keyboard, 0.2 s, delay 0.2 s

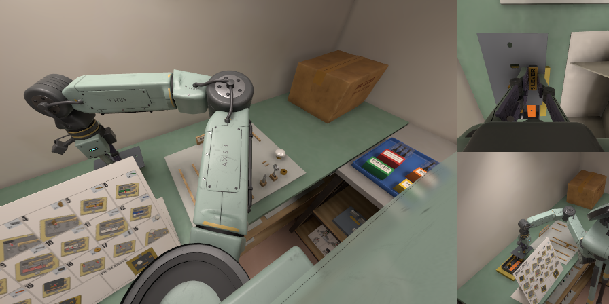R -358 423 319, 1 100 0, 49 0 -87, 16. Base. Head -30 48. Camera 541, 0 74 67, 100 0 0

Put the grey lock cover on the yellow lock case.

> a28 f4 s16 q1 x8
